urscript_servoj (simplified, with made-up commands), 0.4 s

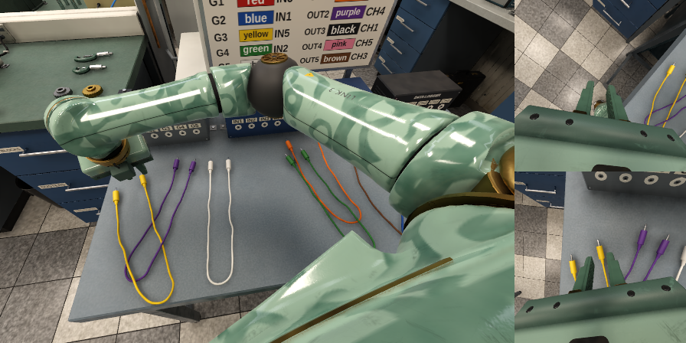R joints 89 6 -90 81 93 -102 115, 555 17 58, 34 -4 -94, -12 -99 0, 23. L joints 76 69 -59 124 109 -111 88, 466 317 152, 33 1 -94, 1 -100 0, 23. Torso joints 305. Base. Head -35 53. Camera 140 -42 472, 49 -34 -80, -57 -82 0
right: servoj([1.5548, 0.1016, -1.5760, 1.4054, 1.6213, -1.7823, 2.0042])
right: rq_move(201)
left: servoj([1.3218, 1.1994, -1.0216, 2.1720, 1.9067, -1.9381, 1.5322])
left: rq_move(202)
set_torso([0.305])
set_base([0.000, 0.000, 0.0000])
set_head([-0.6043, 0.9290])

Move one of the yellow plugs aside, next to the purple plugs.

right: servoj([1.4791, 0.0784, -1.5933, 1.3229, 1.5151, -1.6946, 1.9344])
set_base([0.000, 0.000, 0.0005])
